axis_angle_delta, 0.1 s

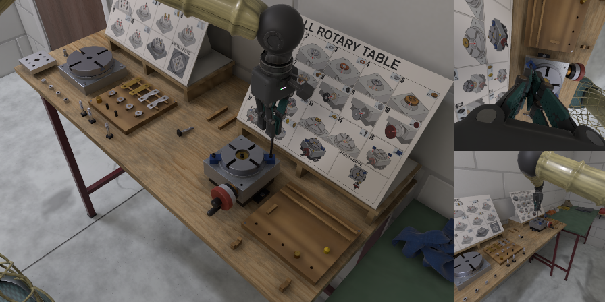R 758 -575 1041, 0 1 -100, -97 23 0, 4. Base. Camera 181 -946 1650, 53 45 -71, 65 -76 0

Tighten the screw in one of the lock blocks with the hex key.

position: 0.3 -0.1 -0.1; rotation: -0.02 0.03 -1.00 9.3; gripper: 0.0
